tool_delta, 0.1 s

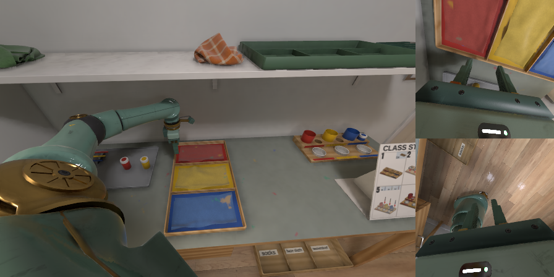R 408 486 -32, 4 100 4, 75 0 -66, 30. L -152 506 557, 0 100 0, 16 0 -99, 54. Base. Head 41 39. Camera 629, 0 63 78, 100 0 0

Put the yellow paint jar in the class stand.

R500500500 L500500500 B478521499
